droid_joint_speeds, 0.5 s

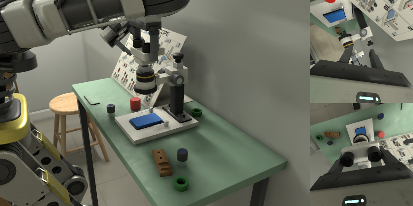R joints 106 35 -92 114 104 -92 -106, 373 -101 251, 0 -1 -100, -8 100 -1, 96. L joints 84 64 -98 131 -105 16 -34, 394 48 231, 35 -84 -41, 82 7 57, 50. Torso joints 405. Base. Camera 78 -847 484, 36 82 -44, 92 -40 -1

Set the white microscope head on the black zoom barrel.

[-0.02, 0.01, -0.01, 0.04, -0.04, 0.03, 0.02, 0.22, 0.01, 0.00, 0.00, 0.00, 0.01, 0.00, -0.01, 0.55, -0.002, 0.000, 0.000, 0.000]
